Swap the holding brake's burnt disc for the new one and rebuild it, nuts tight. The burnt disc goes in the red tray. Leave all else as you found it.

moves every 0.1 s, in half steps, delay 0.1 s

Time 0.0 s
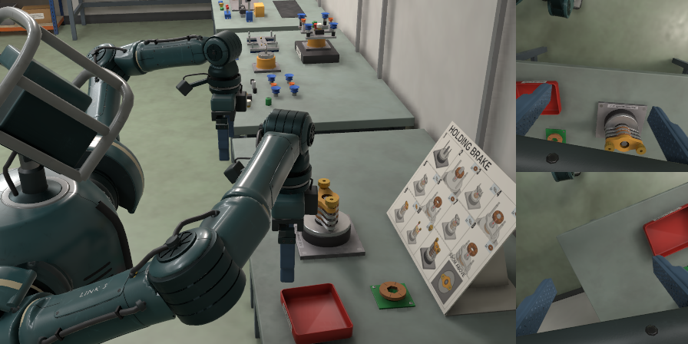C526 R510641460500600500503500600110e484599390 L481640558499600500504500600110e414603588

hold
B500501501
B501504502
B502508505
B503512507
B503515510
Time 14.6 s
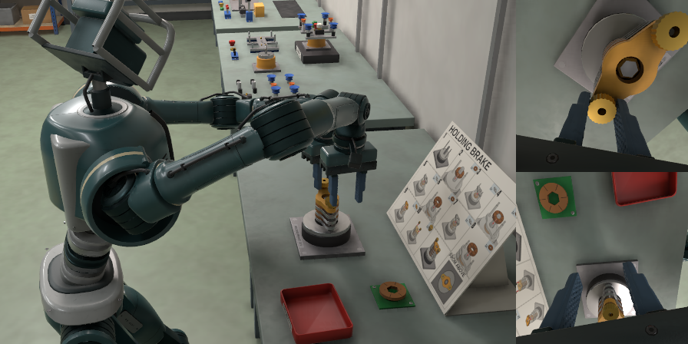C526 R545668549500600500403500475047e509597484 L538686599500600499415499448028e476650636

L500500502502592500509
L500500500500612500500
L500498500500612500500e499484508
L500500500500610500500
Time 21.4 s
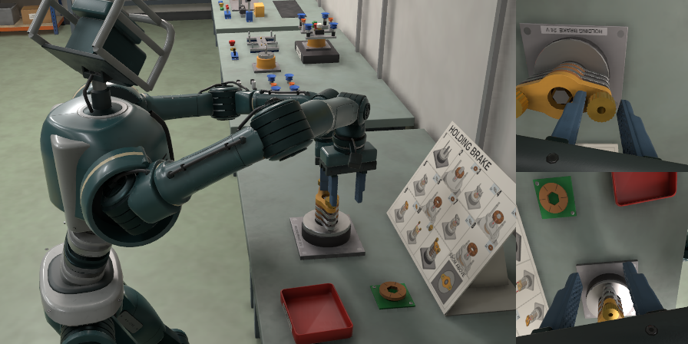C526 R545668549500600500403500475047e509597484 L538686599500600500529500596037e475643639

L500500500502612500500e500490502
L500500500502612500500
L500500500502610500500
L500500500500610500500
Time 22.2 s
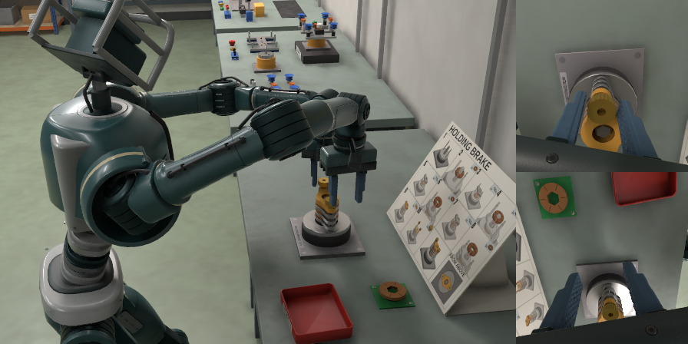C526 R545668549500600500403500475047e509597484 L538686599500600500592500462037e475640639

L500500500500610500500
L500500500500610500500
L500500500502610500500e500492500
L500500500502610500500
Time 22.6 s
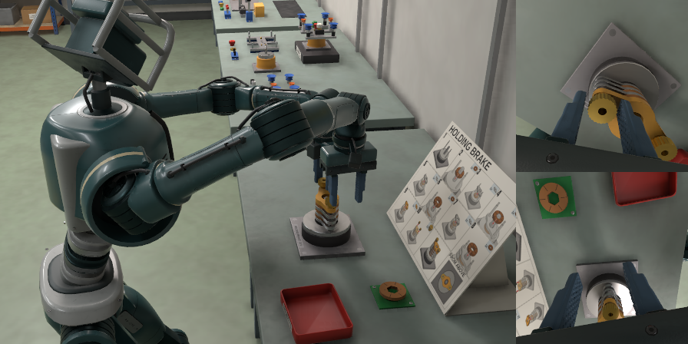C526 R545668549500600500403500475047e509596484 L538686599500600500534500406037e475640639

L500500500500596500463
L500502500500518500500
L502500500500436500500
L502500502500398500500e500496500
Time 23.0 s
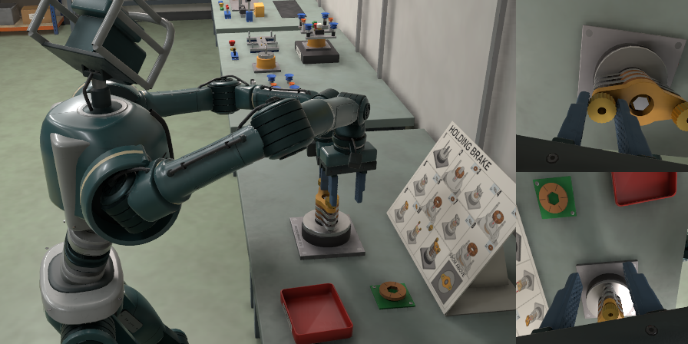C526 R544668549500600500403500475047e509596484 L538686599500600500518500402029e475640639

L502500502500388498500
L502500502500388498500
L502500500498388500500
L502500500498388500500
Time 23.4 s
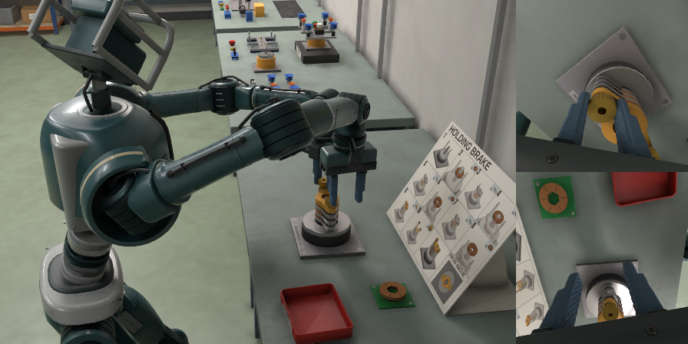C526 R545668549500600500403500475047e509596484 L538686599500600500585500447029e475640639

L502500500498388498500
L502500500500386498500e498502502
L502500500500388498500
L502500500498390498500
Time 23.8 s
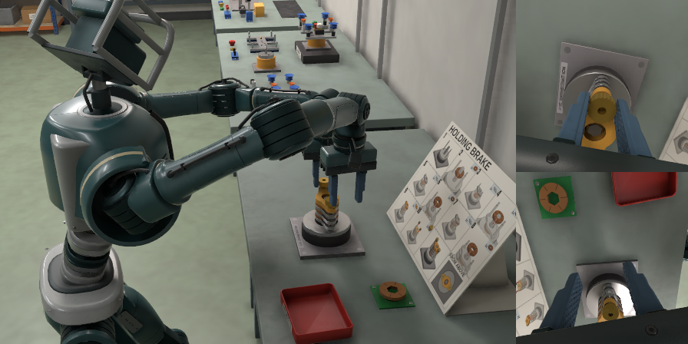C526 R544668549500600500403500475047e509597484 L538686599499600500596501527029e475641639

L502500500500388498500
L502500500500388498500e500502500
L502500500500390498500
L502500500500390498500
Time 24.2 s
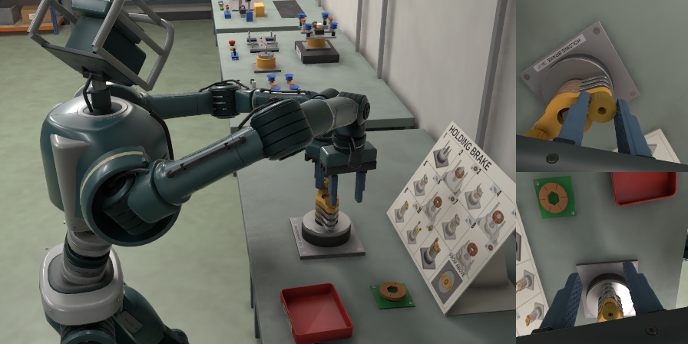C526 R544668549500600500403500475047e509597484 L538686599499600500545500589029e475642638

L502500502500388498500
L502500502500390498500
L502500502500390498500e500504500
L502500500500390498500
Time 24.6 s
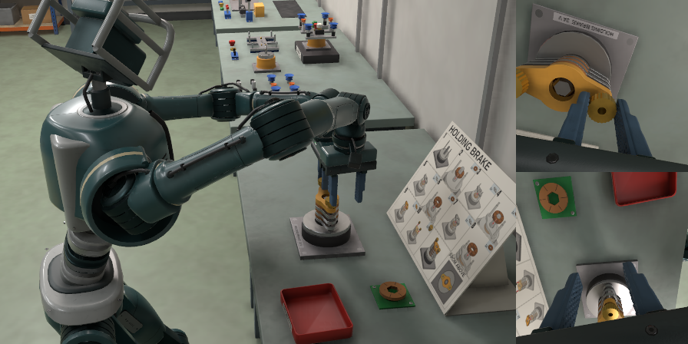C526 R545668549500600500403500475047e509597484 L538686599499600500464500593029e476644638

L502500502500390498500
L502500502500388498500
L502500502500388498500e500508498
L502500502500390498500
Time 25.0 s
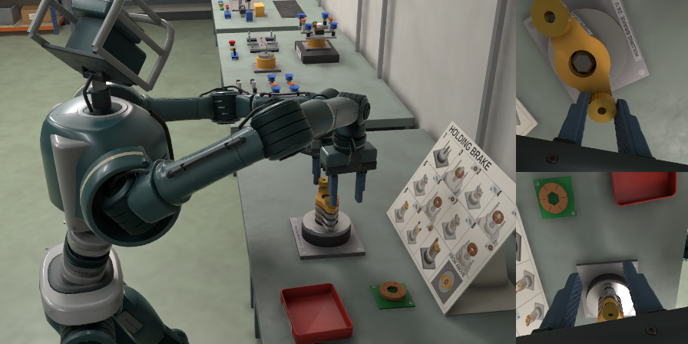C526 R545668549500600500403500475047e509597484 L538685599499600500407500536029e476646637

L502500502500390498500
L502500502500390498500e500508498
L502500502500398498500
L502500502500436498500
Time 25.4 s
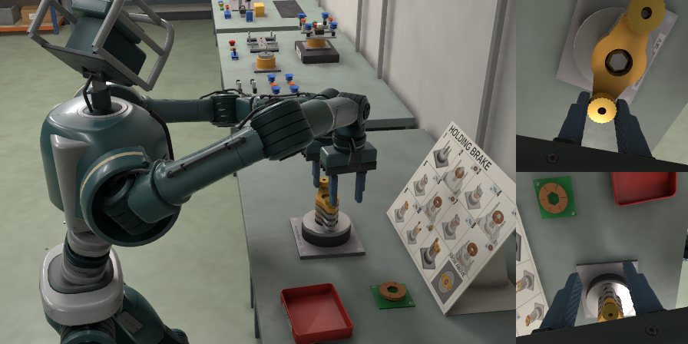C526 R544668549500600500403500475047e509597484 L538685599499600500410499457029e476648636

L500500502500476498500
hold
hold
L502500502500548500510
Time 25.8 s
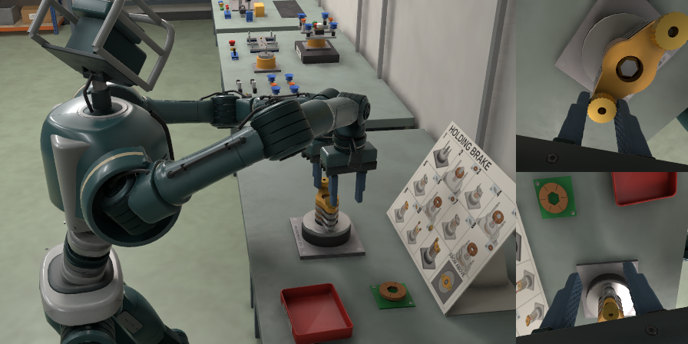C526 R545668549500600500403500475047e509597484 L538685599500600500415499448029e476649636

L502500502502594500508e497488506
L500500500502610498500
L500500498500612500500
L500500498500610500500e499486506
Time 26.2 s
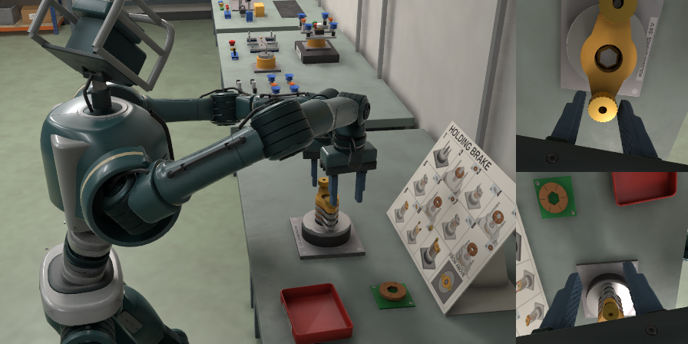C526 R545668549500600500403500475047e509597484 L538685599500600500402500520037e476647637

L500500500500612500500
L500500502500612500500
L500500500500610500500
L500500500502610500500
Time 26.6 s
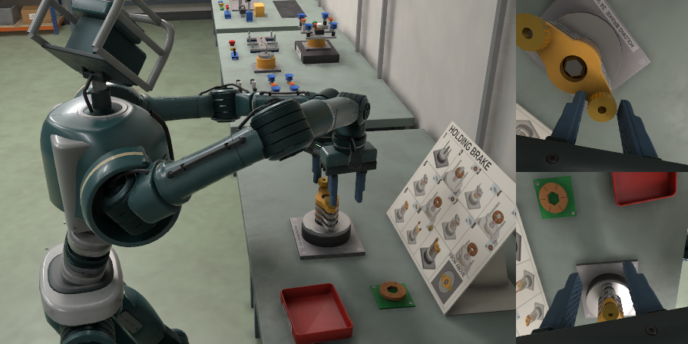C526 R545668549500600500403500475047e509597484 L538686599500600500449501586037e475645638

L500500500502610500500e500490502
L500500500502612502500
L500500500502612502500
L500502500500610500500
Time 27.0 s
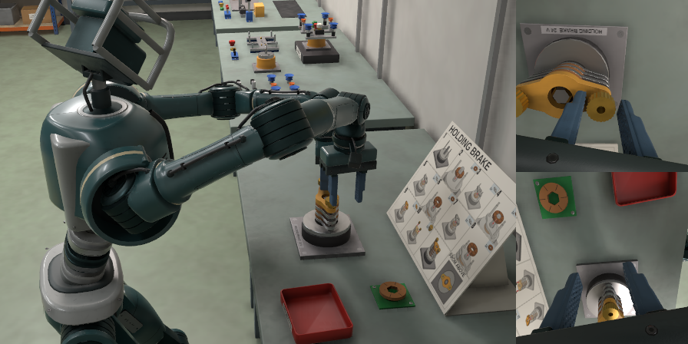C526 R545668549500600500403500475047e509596484 L538686599500600500530500595037e475643638

L500500500500610500500e497492506
L500500500500610500500
L500498500502610500500
L500500500502610500500
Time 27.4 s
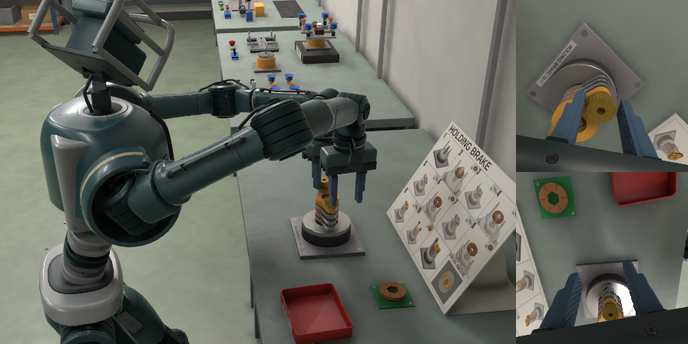C526 R545668549500600500403500475047e509597484 L538686599500600500590500543037e475642639

L500500500500612500500e500486504
L500500500500610500500
L500498500502610500500
L500500500502610500500
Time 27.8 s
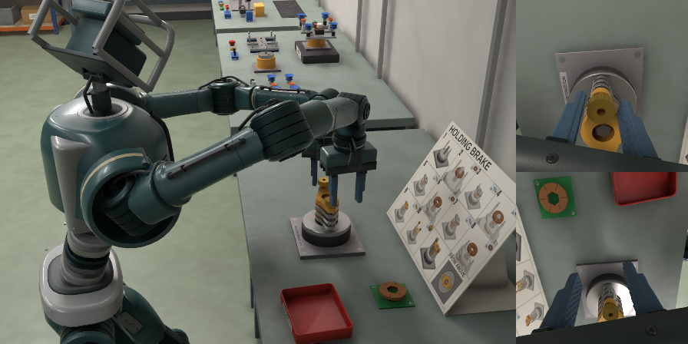C526 R545668549500600500403500475047e509597484 L538685599500600500592500461037e475640639

L500500500502610500500
L500502500500612502500
L500500500500610502500e500490500
L500500500500610500500
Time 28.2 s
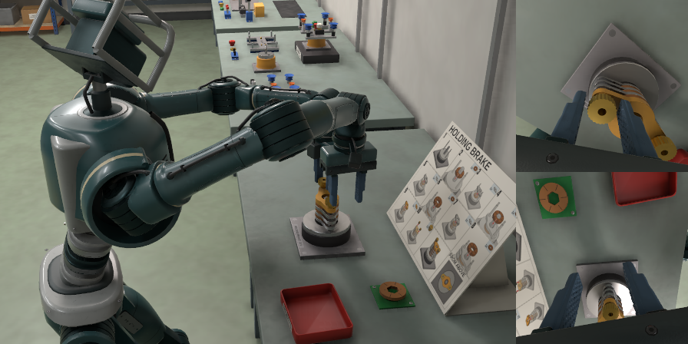C526 R545668549500600500403500475047e509597484 L538686599499600500533500406037e475639639

L500500500500594498463
L500500500500518500500
L500500500500436500500
L500498502500396500500
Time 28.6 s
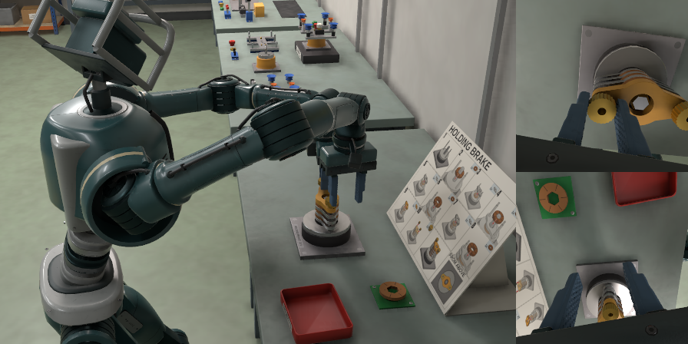C526 R545668549500600500403500475047e509597484 L538686599500600500518500402029e475639639

L500498502500390500500e502498498
L500500500500390500500
L500500500500388498500
L500500500500388500500
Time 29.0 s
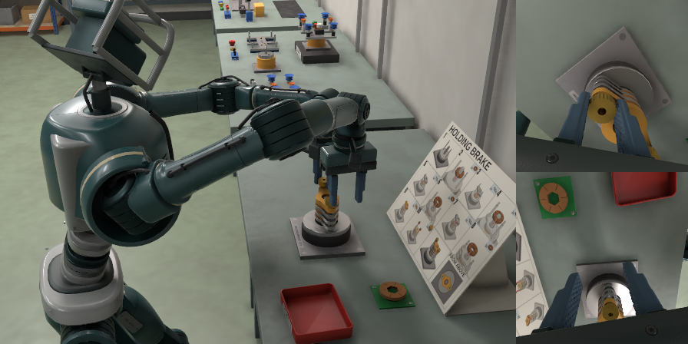C526 R545668549500600500403500475047e509597484 L538686599500600500585500447028e475640639

L502500500498388500500e500500500
L502500500498390498500
L502500500500390498500
L502500500500388498500
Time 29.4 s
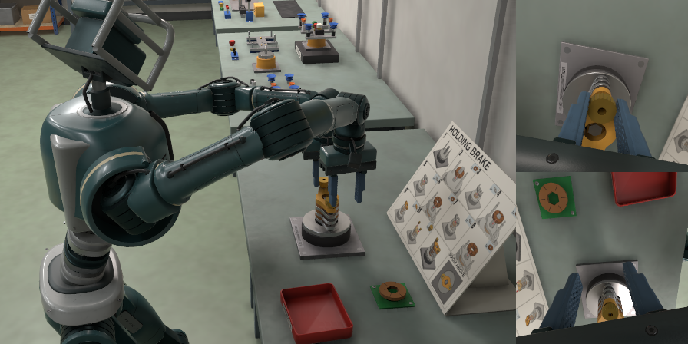C526 R544668549500600500403500475047e509597484 L538686599500600500596500527028e475641639

L502500500500388498500
L502500500500390498500
L502500500500390498500e500502500
L502500500500388498500
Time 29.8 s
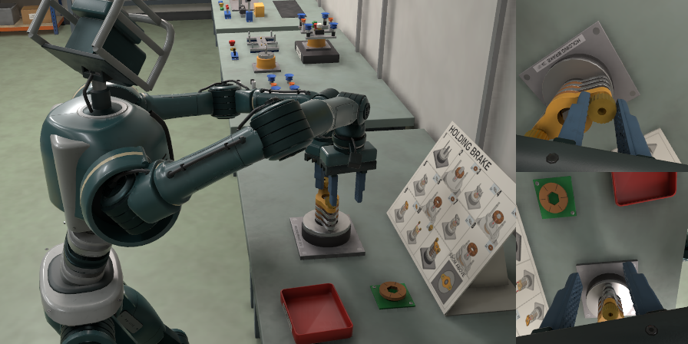C526 R545668549500600500403500475047e509597484 L538685599499600500545500589028e475643638

L502500500500388498500
L502500500500390498500
L502500500500390498500e500506498
L502500502500390498500
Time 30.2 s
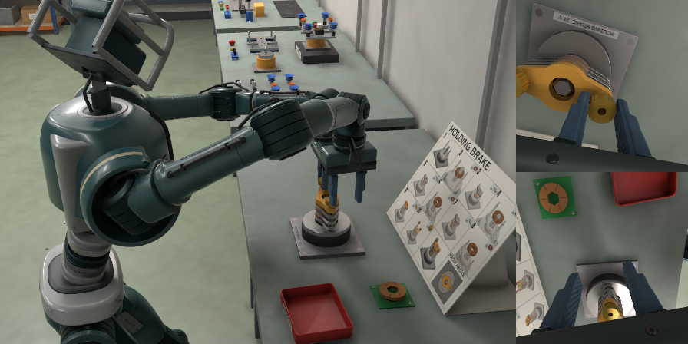C526 R544668549500600500403500475047e509597484 L538685599500600500464500593028e476644638

L502500502498390498500
L502500502498388498500e500502502
L502500502500388500500
L502500502500388500500
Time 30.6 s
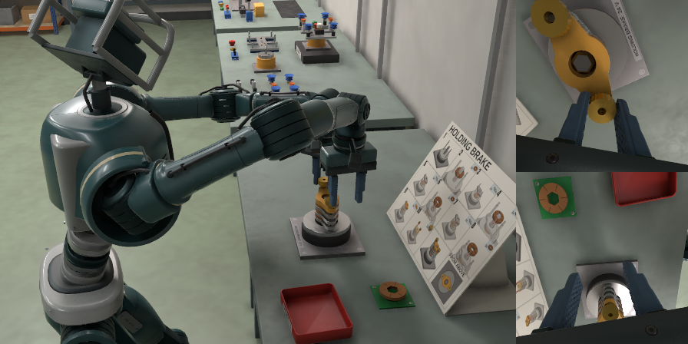C526 R544668549500600500403500475047e509597484 L538685599499600500407499536028e476645637

L502500502500388498500
L502500502500388498500
L502500502500398498500
L502500502500436498500
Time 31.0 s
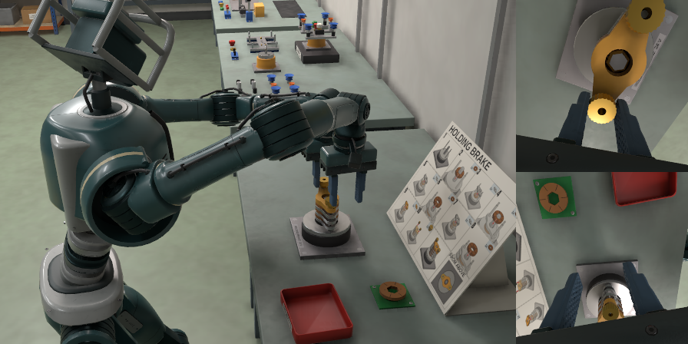C526 R545668549500600500403500475047e509597484 L538685599499600500410499457028e476648636

hold
L500500502500496498500
hold
hold
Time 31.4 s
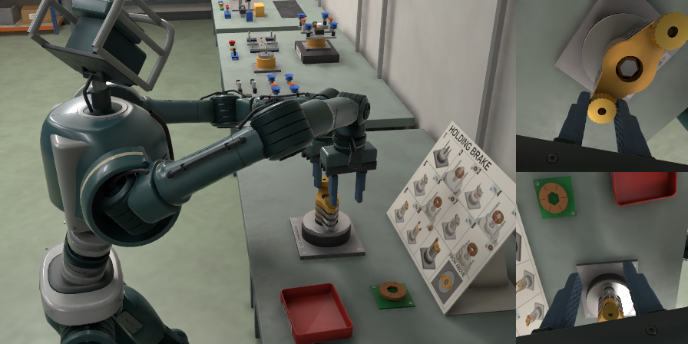C526 R545668549500600500403500475047e509597484 L538685599500600500415500448028e476649636

L500500502500548500510
L500500502502594500509e499486506
L502500500502610500500
L500500498500610500500
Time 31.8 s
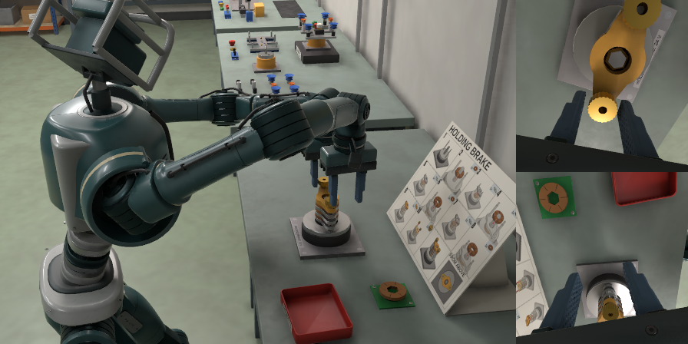C526 R545668549500600500403500475047e509597484 L538685600500600500400500500037e476647637

L500500498500610500500
L500500500500612500500e499484506
L500500500500610500500
L500500502500610500500
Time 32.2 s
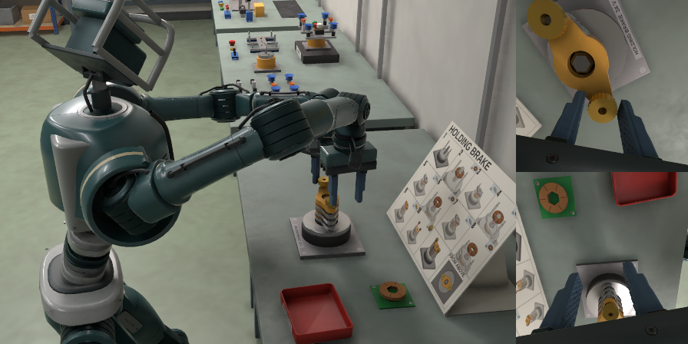C526 R545668549500600500403500475047e509597484 L538685599500600500433500574037e475644638

L500500500502610500500
L500498500502612500500
L500498500500610500500
L500500500500610502500e500488502
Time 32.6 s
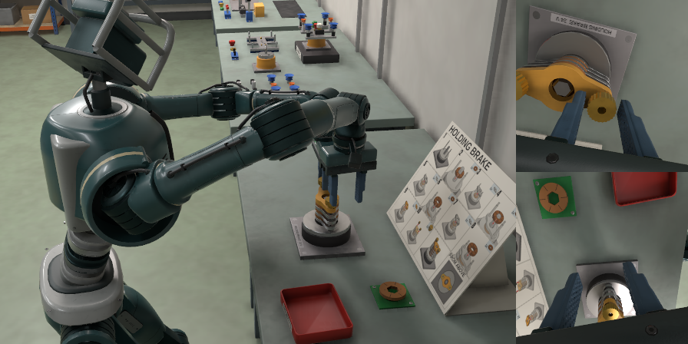C526 R545668549500600500403500475047e509597484 L538685599500600500509500600037e475643639

L500502500502610500500
L500500500502612500500
L500500500502612500500
L500500500500610500500
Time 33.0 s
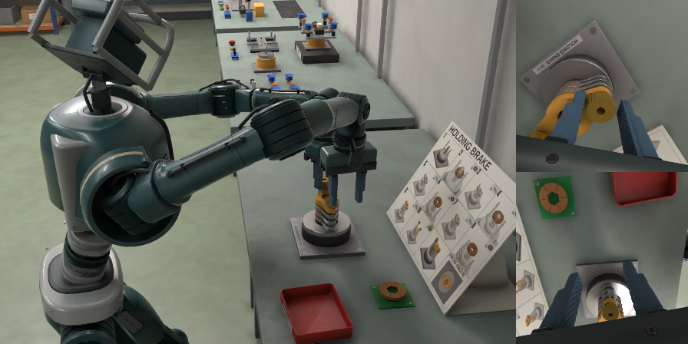C526 R545668549500600500403500475047e509597484 L538685599500600500580500560037e475642639

L500500500500610500500e500488504
L500500500502610500500
L500500500502610500500
L500498500500612502500
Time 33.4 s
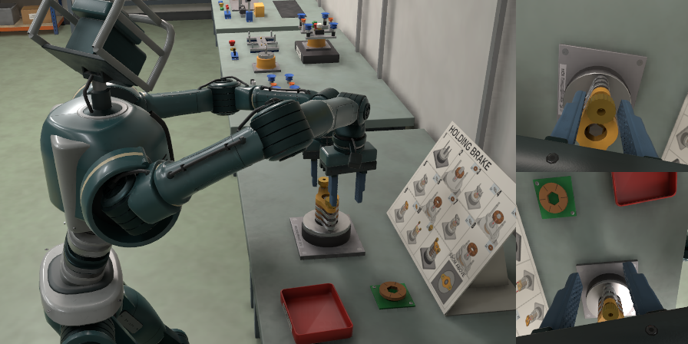C526 R545668549500600500403500475047e509597484 L538685599500600500598500482037e475640639

L500498500500612502500
L500500500500610500500
L500500500500612500500e500490502
L500500500502610500500
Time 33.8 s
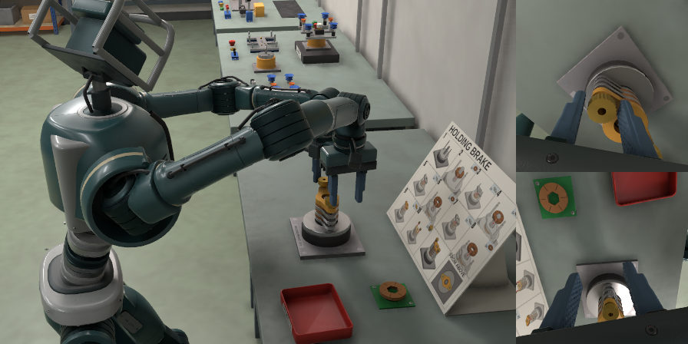C526 R545668549500600500403500475047e509597484 L538685599500600500552500414037e475639639

L500500500502608500500
L500500500500596500463
L500500500498518500500
L500500500498436498500
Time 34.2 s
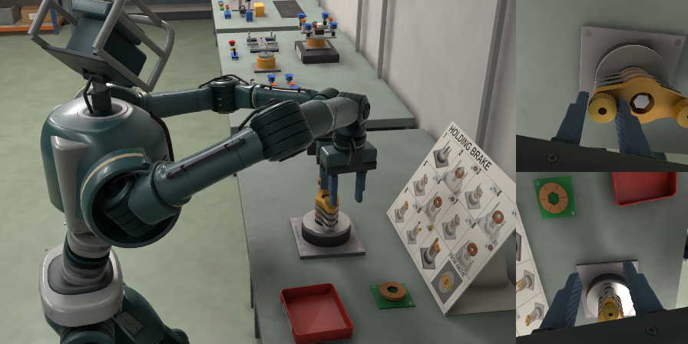C526 R545668549500600500403500475047e509597484 L538685599500600500500500400028e475639639

L500500502500396498500e500496502
L500500502500388500500
L500500500500388500500
L502498500500390500500
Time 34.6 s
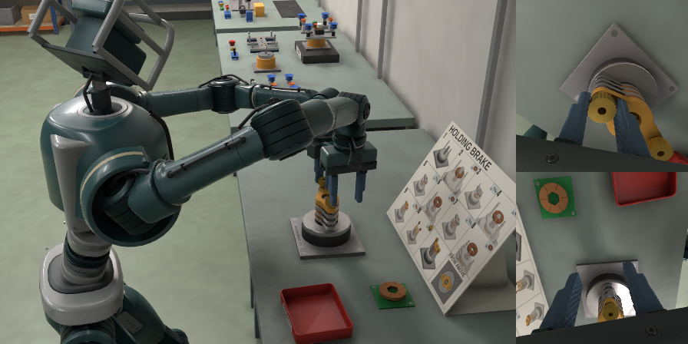C526 R545668549500600500403500475047e509597484 L538685599500600500572500431028e475639639

L502498500498390500500
L502498500498390498500e500504500
L502498500498388498500
L502498500498388498500
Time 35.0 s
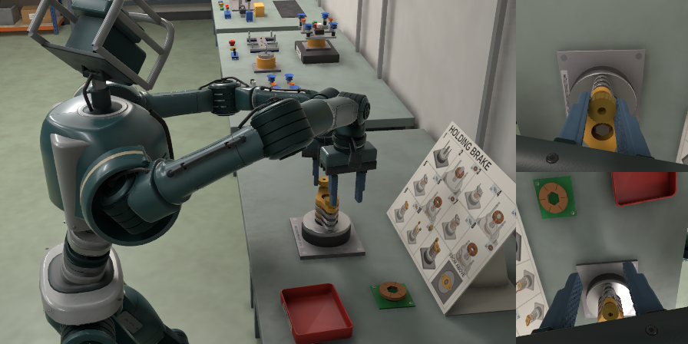C526 R545668549500600500403500475047e509596484 L538685599500600500600500507028e475641639

L502498500500390498500e500502500
L502498500500390498500
L502498500498390498500
L502498500500390498500
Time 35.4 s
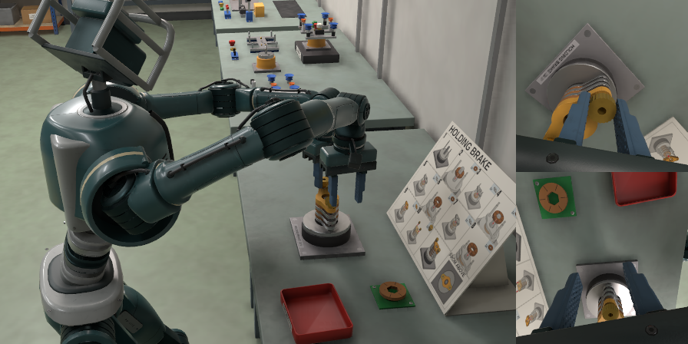C526 R545668549500600500403500475047e509597484 L538685599499600500562501579028e475642638

L502496500500390498500e500500500
L502496500500390498500
L502496500500390498500
L502496502500390498500
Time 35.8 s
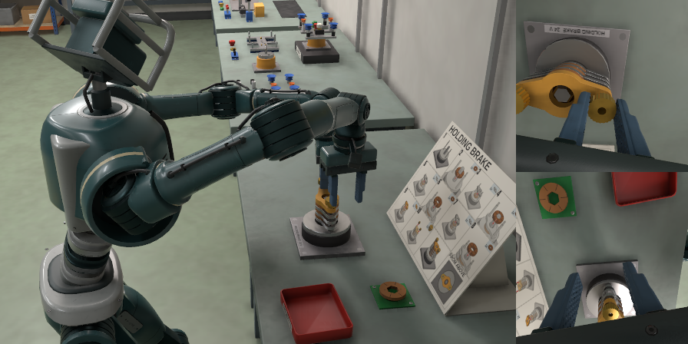C526 R545668549500600500403500475047e509597484 L538685599499600500484500599028e476643638

L502496502500388498500e500502500
L502496502500388498500
L502496502500390498500
L502496502500388498500
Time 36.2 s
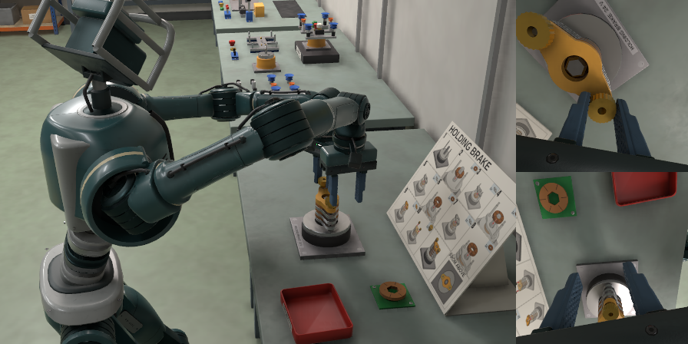C526 R545668549500600500403500475047e509597484 L538685599499600500416500555028e476645638

L502496502500388498500e502502498
L500498502502390498500
L500498502500390500500
L502500500500396500500
